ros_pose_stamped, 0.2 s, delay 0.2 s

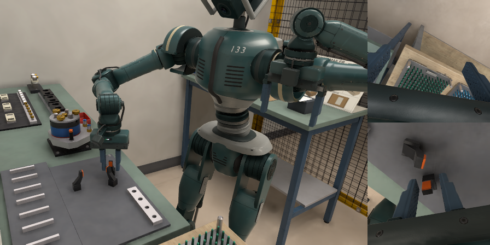R 434 -164 36, 0 0 -100, 69 -72 0, 32. L 253 291 302, 0 0 -100, 0 100 0, 110. Base. Camera 934 519 536, -72 -58 -38, -64 76 6
right_pose: {position: {x: 0.4342, y: -0.1642, z: 0.0363}, orientation: {x: 0.929, y: 0.371, z: -0.002, w: 0.001}}
right_gripper: {position: 0.0322}
left_pose: {position: {x: 0.2529, y: 0.2907, z: 0.3019}, orientation: {x: -0.001, y: 1.000, z: -0.001, w: 0.000}}
left_gripper: {position: 0.1100}
base: {forward: 0.0000, left: 0.0000, turn_left: 0.000}

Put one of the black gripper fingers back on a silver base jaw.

right_pose: {position: {x: 0.4341, y: -0.1642, z: 0.0363}, orientation: {x: 0.929, y: 0.371, z: -0.001, w: 0.001}}
right_gripper: {position: 0.0002}
left_pose: {position: {x: 0.2529, y: 0.2909, z: 0.3018}, orientation: {x: -0.001, y: 1.000, z: -0.001, w: 0.000}}
base: {forward: 0.0000, left: 0.0001, turn_left: 0.000}
